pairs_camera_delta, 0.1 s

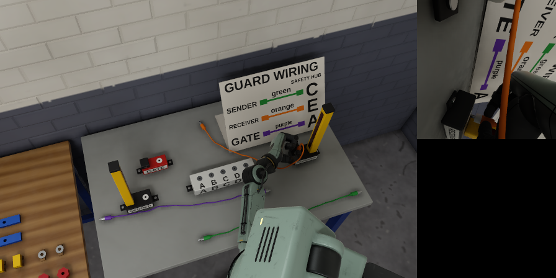R 352 36 1517, 94 4 35, -14 -88 46, 1, tips 23 40 129, 24 67 132, 8 54 76, -14 52 67. Base. Camera 1376, -1 -53 -85

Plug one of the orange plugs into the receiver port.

position x=+0 y=+3 z=+3 grip=-1 thumb thumb_x=+0 thumb_y=+8 thumb_z=-3 index index_x=+2 index_y=-8 index_z=-5 middle middle_x=+0 middle_y=+0 middle_z=+0 ring ring_x=+0 ring_y=-1 ring_z=+0 | base forward=+0 left=+0 turn_left=+0.0
